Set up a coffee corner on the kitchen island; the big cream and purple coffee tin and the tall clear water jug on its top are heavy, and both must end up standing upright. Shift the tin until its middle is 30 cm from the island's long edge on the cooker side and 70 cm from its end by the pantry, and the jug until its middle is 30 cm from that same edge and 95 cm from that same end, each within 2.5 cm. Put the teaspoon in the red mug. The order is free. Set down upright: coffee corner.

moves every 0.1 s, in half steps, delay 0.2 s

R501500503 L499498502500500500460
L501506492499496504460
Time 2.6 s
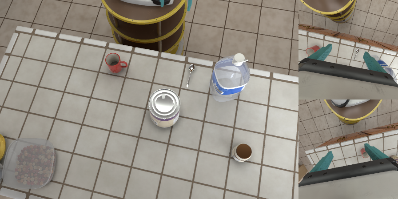C571 R408764482500600500597500477110e409727564 L510776454500600500597500477110e514728540

L502520477495488509460
R499498502 L507534460491480513500
L508542447488474519460
L509546439487472523460
L509546437485472522460
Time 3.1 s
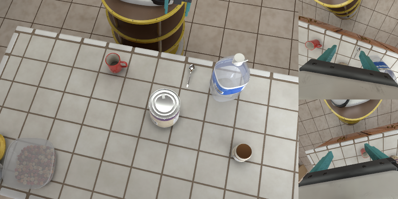C571 R408764482500600500597500477110e409727564 L511782447493600495599507488071e514728538

L509546437485470522460
L509546437485470522473
L509548437487470523500
L509546437485472522500
L510546435485470522500
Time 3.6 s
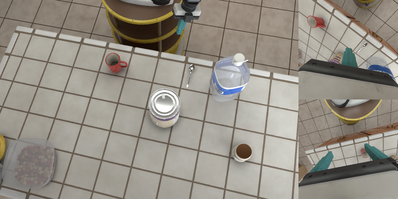C571 R408764482500600500597500477110e409727564 L513795429476595479595527513000e515729531

L510544435485470522500
L510544435485472522500
L510546435485472522500
L512544436485470522500
L511544438485470522500
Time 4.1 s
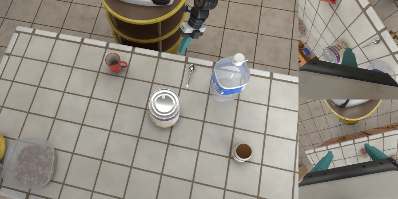C571 R408764482500600500597500477110e409727564 L516808411465585460581549532000e517731523

L512544436485470522500
L512544436485470522500
L512542436485470522500
L514544437485470522500
L514544437485470522500
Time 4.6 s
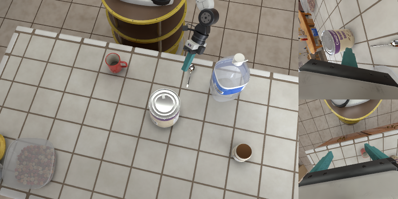C571 R408764482500600500597500477110e409727564 L520821393463571440558568545000e520735511

L514544437487470523500
L514542437485470522500
L514542437485470522500
L515538446488474521500
L511530455489478517500
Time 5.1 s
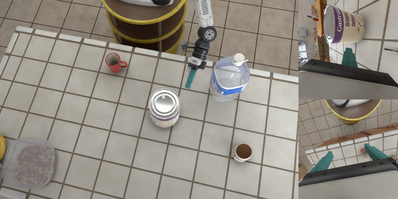C571 R408764482500600500597500477110e409727564 L524833375469555423529583548000e525743498

L507516471492486510500
L502504488
L498498499497498501500
hold
hold
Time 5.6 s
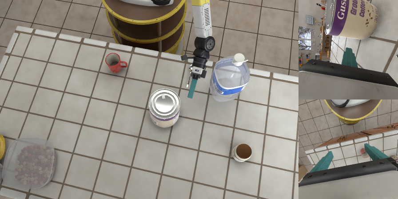C571 R408764482500600500597500477110e409727564 L527839367474548416514588546000e529750490

hold
hold
L499496504
L498494506
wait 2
L497500497
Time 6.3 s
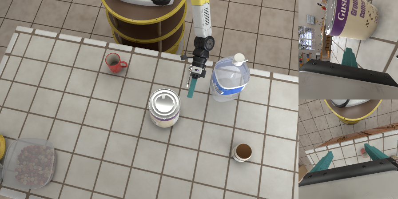C571 R408764482500600500597500477110e409727564 L527839367475547416513588545000e529749490

L490512475
L480528452
L476538435
L475538432
L474534439
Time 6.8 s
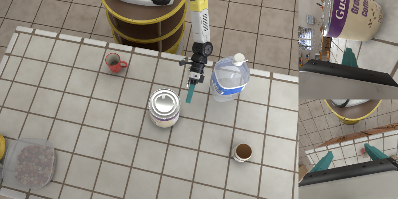C571 R408764482500600500597500477110e409727564 L524843359474547416513588545000e528753485

L475526449
L475518469
L473510485
L475502499
L478500507
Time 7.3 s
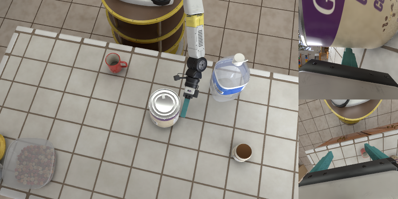C571 R408764482500600500597500477110e409727565 L517851346474547416513588545000e526765473

L473498509498502499500
L457498511500506500500
L437498512500508500500
L426498514500510500500
L418498518500512500500
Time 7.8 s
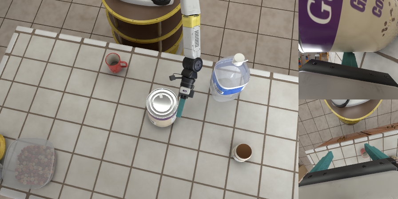C571 R408764482500600500597500477110e409727565 L511852346474547416514588545000e523764472

L419498520500512500500
L417498521499512502500
L416498523499512502500
L418498524500512500500
L419498527500512500500e483496500
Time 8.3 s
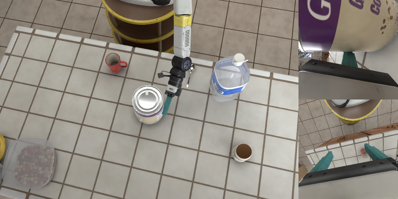C571 R408764482500600500597500477110e409727565 L493852350466547418518588543000e516762472

L420498529500512500500e485496501
L420498529500514500500e478496500
L419498531499514502500e477496500
L421498534501512503500
L422498534502512501500
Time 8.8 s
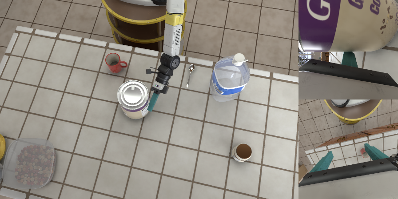C571 R408764482500600500597500477110e409727565 L474852355459547422522588541000e510759473

L422498536500514500500
L423498539500512500500
L425498540500508500500
L426498542
L430498542
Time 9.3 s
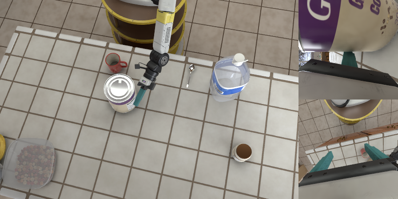C571 R408764482500600500597500477110e409727565 L457852363453547425526588540000e503757474

L443498538
L457498528
L474498518
hold
hold
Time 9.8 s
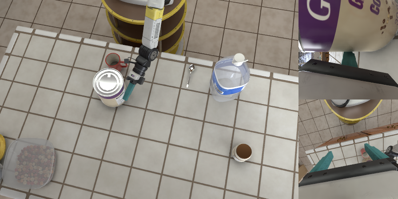C571 R408764482500600500597500477110e409727565 L444852370453547426526588539000e493754478

L511492498499504502540
L533484493500504500540e545502496
L567470498497508492540
L586458510494514483540
L596458522493516480540
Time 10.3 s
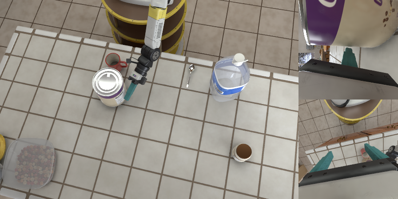C571 R408764482500600500597500477110e409727565 L448850370451547426527588538000e497754478

L595466532493518480540
L596474539493518478540
L594480545493516478540
L593484553493516480527
L592490555493518480500
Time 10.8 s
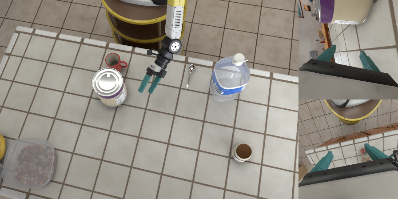C571 R408764482500600500597500477110e409727564 L474840377450552431549583527093e513746488

L592494557493518480500
L591498559493516480500
L590500561493516478500
L588504560493518478500
L591506559493518480500
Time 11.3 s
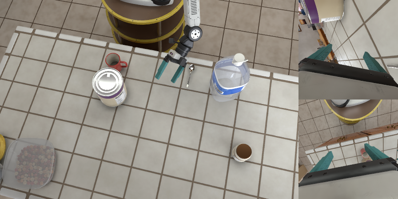C571 R408764482500600500597500477110e409727564 L499839392450557434567573512110e521740500

L591508559493518480500
L589508558492518477500
L590510556492518477500
L593514553492518477500
L595514548492518477500
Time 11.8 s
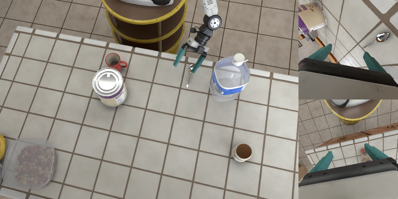C571 R408764482500600500597500477110e409727564 L524841408452562438581558494110e526738507

L597516544492518476500
L598518540492518476500
L600518530490520475500
L604518521489522472500
L604518508489522472500
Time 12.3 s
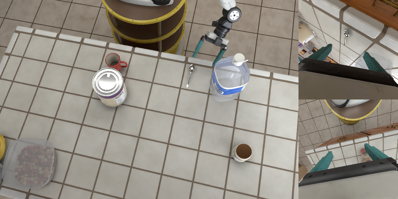C571 R408764482500600500597500477110e409727564 L550845420456567441590537476110e533741508

L602518492491520473500
L598516474489520472500
L592512463489520474500
L576510459492516477500
L552506460494510483500
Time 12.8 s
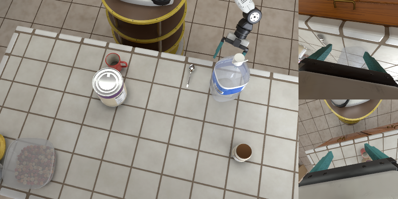C571 R408764482500600500597500477110e409727564 L578851418462573443588511454110e545750501

L526500476
L507496494497500497500
hold
hold
L488510482500500500500
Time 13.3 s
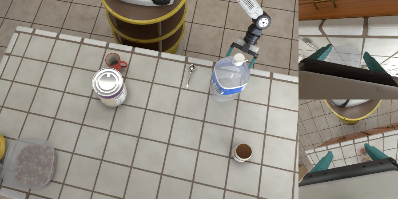C571 R408764482500600500597500477110e409727564 L588852411465574443585500448110e550758495

L475522465
L470522461
L476514467
L482506474
L485502479
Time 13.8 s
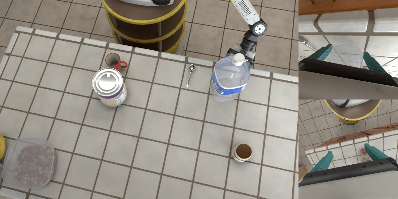C571 R408764482500600500597500477110e409727564 L584856404465574443585500448110e550760492

L480500479500502500500
L471498474500506500500
L456498459500512500500
L441498447497516501500
L434498444497518501500
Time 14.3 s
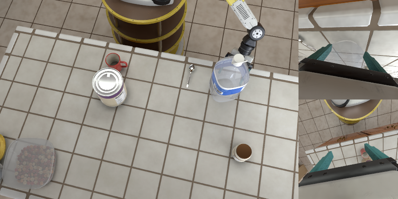C571 R409764482500600500597500477110e409727564 L581857399465575444585500447110e549762489

L438498450497520501500
L436498454497520501500
L436498456497522501500e485530462
L431498456499524502500
L427498457499524504500
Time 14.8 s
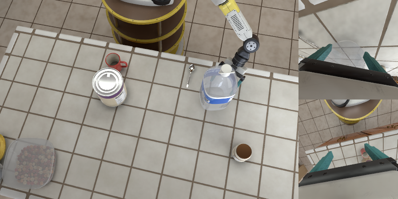C571 R408764482500600500597500477110e409727564 L569857386457575450576500435110e546767482

L428498464499524504500
L429498468499526502500
L426498469499528502500
L421498472499528502500
L421498476499528504500
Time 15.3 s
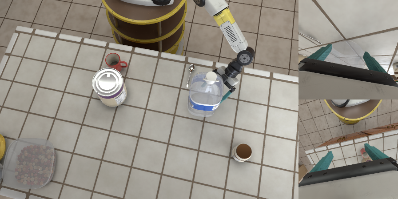C571 R408764482500600500597500477110e409727564 L554857376448575460561500421110e543775473

L422498481499526504500
L420498484499526502500
L416498489499526502500
L417498494499526502500
L420498497499526502500
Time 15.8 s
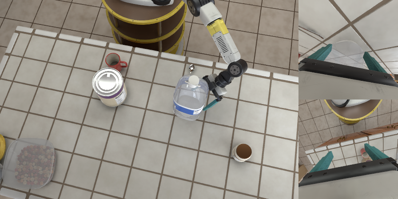C571 R408764482500600500597500477110e409727565 L537857370440575472542500409110e539784466

L420498501499526504500
L418498507499524504500
L418498511499522502500
L420498514499522502500
L420498518499522502500
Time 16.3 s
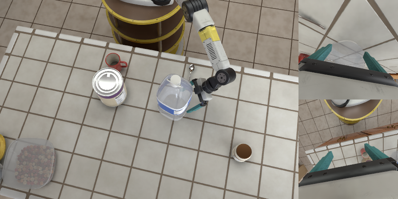C571 R408764482500600500597500477110e409727565 L520857369436575484524500403110e533789461

L423498522501520503500e464498488
L436498522501516503500
L450498519
L469498514
L481498510501506503500
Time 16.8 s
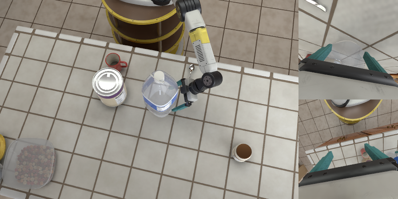C571 R408764482500600500597500477110e409727565 L504857372434575493511500401110e525786459

hold
hold
L518488509499506502460
L545482511500504500460
L552484509504488495460
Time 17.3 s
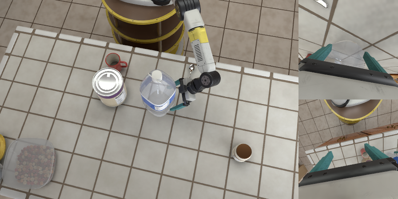C571 R408764482500600500597500477110e409727565 L503857372434575493511500401110e524784460

L534490507507476492500
L524492509508470490500
R497500503 L521492512509468488460
L521494519509466488463
L517496522509468488500
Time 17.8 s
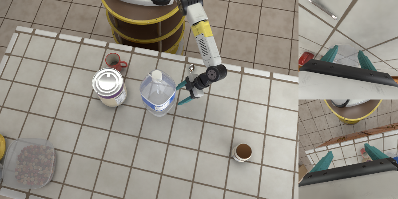C571 R408764482500600500597500477110e409727565 L513854374439578486527504404060e526779463

L518496524509468488500
L515496527509468488500
L516496532509468488500e466454528
L517498534509468488500
L516498536509468488500
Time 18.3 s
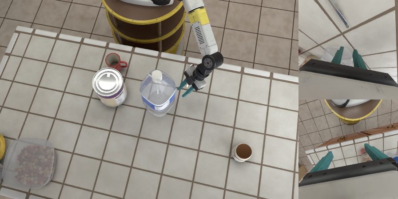C571 R408764482500600500597500477110e409727565 L518854380454585477556508417033e521764472

R501498503 L516498536509468488500
L514498535509468488500
L515498538509468488500
R499500504 L515498538509468488500
L518498537509468488500
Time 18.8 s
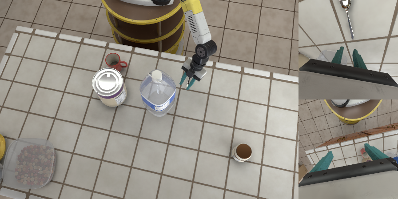C571 R408764482500600500597500477110e409727564 L522854389471591472579507439033e513752481

L519498535509468488500
L519498535509470488500
L515496527508474490500
L512496520507480492500
L508498514504488495500
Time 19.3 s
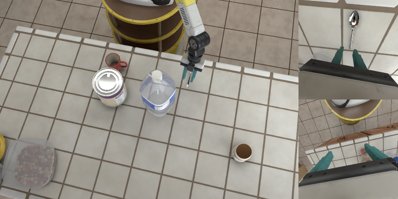C571 R408764482500600500597500477110e409727565 L527853398488596473594502465033e505746487

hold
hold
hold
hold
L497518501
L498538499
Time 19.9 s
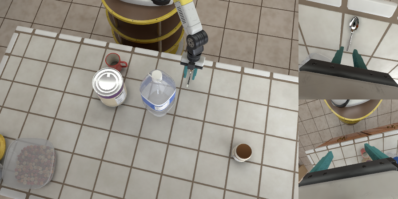C571 R408764482500600500597500477110e409727565 L529853400493597475596500472033e502745488

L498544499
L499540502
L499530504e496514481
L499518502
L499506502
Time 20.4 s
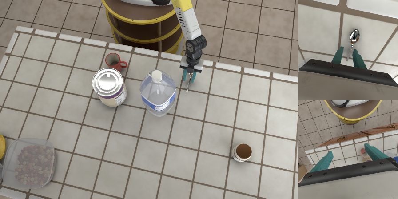C571 R408764482500600500597500477110e409727565 L528863400493597475596500472033e503748484

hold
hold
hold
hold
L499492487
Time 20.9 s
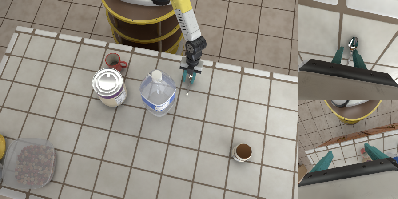C571 R408764482500600500597500477110e409727565 L528865400493597475596500472033e502749483

L498486471
L496492460500498500500
L498500456
L498506465500498500500
L499508480
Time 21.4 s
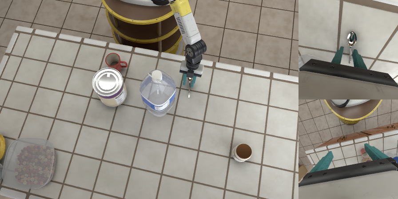C571 R408764482500600500597500477110e409727565 L528863393493597475596500473033e501751480

L497504492
L498500499
hold
hold
hold
hold
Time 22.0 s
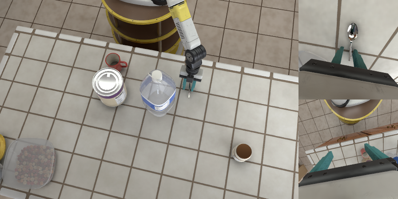C571 R408764482500600500597500477110e409727565 L528865389493597475596500474033e501755476

L501498503
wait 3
L504498491500486500500
L507498481500474500500
L504498484500480500500
hold
hold
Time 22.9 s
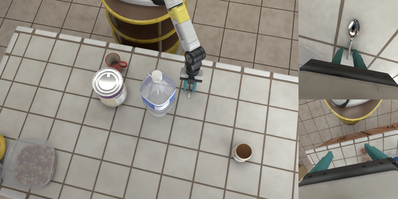C571 R408764482500600500597500477110e409727565 L529865386496597475599500485033e499757475

hold
L499498502500500500467
hold
hold
hold
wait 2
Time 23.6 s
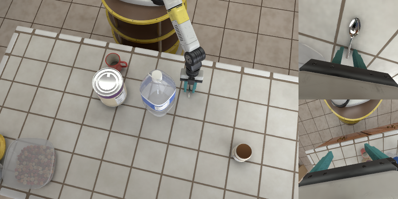C571 R408764482500600500597500477110e409727565 L529865386497597475599500486021e499757474

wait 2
L500500504e485508494
Le470514488
Le461518485
L499500502e455524483
Le455526483
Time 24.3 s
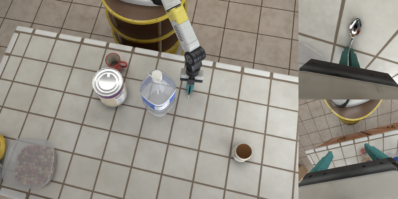C571 R408764482500600500597500477110e409727565 L529865386496597475599500486006e496758473

L499498504e458524486
L491482513494498500500
L478462528485498501500
L465440540478498500500
L452428546474498501500
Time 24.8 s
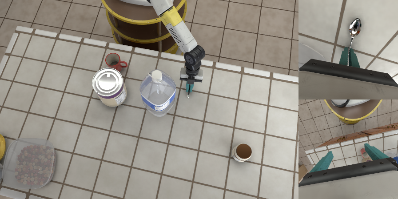C571 R408764482500600500597500477110e409727565 L528864387497596473599500487007e486761472

L443424549470498499500
L439428547470498499500
L432430542472498500500
L429432539471496502500
L424436537470496501500
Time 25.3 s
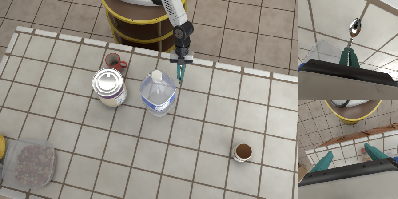C571 R408764482500600500597500477110e409727564 L515845398498586449599497489007e486738500

L422440534470496501500
L418440530470496501500
L414442529470498501500e542488557
L410444527471498502500e548494536
L408446527471496502500
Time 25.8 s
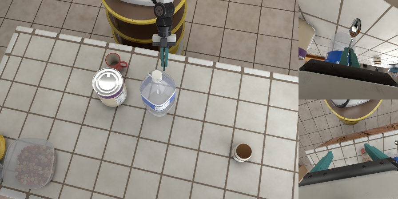C571 R408764482500600500597500477110e409727564 L494829407499569427600495494007e497728527

L407450524471494502500
L405454523471496502500
L402458520473496503500
L401464518473494503500
L400472515473494503500
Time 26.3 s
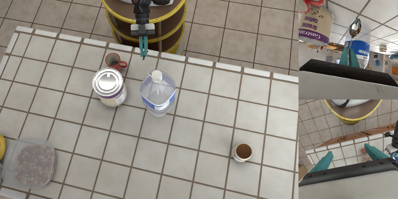C571 R408764482500600500597500477110e409727564 L469815413502547412600495499006e501727533

L398478514471494502500
L400490509471492502500
L403506506473492503500e342550514
L423522500476492501500e355560508
L447530499478494500500
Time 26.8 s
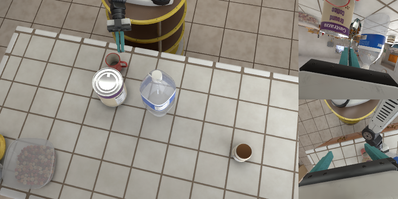C571 R408764482500600500597500477110e409727564 L442809416507524403600498507006e470731536

L475522499487496501500
hold
hold
L504498501
hold
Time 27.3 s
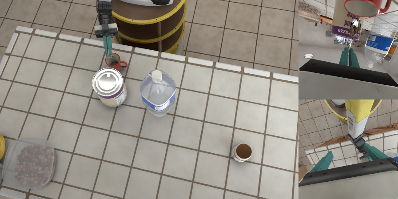C571 R408764482500600500597500477110e409727564 L429814416512508401599500512006e445742536

hold
L504498501
hold
L504498500
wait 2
L503498503
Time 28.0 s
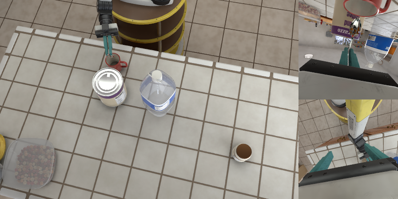C571 R408764482500600500597500477110e409727564 L429814415512509401599500512006e446742536

L502508505
L502530507
L502552507
L501564509
L501566509
L500568511
